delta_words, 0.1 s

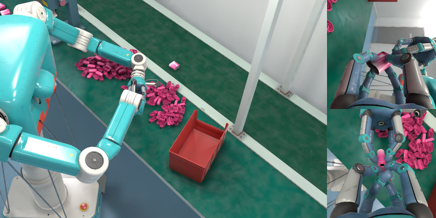R -73 1250 1030, 4 84 54, 71 36 -61, 0, tips 0 -11 120, 16 0 123, 0 -3 113, 16 0 102. L -73 1272 1065, -2 18 -98, 71 -69 -15, 20, tips 0 17 121, 19 0 123, 0 -16 122, -16 0 122. Camera 1376, 3 77 63, 100 -3 0

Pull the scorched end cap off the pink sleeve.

R down 3 away 1 tipnear 1t500523483i462500468m500487488r495500506 L up 2 near 1 tipnear 1 cw 1 tipright 1 close 15t500473482i462500470m500537469r535500469
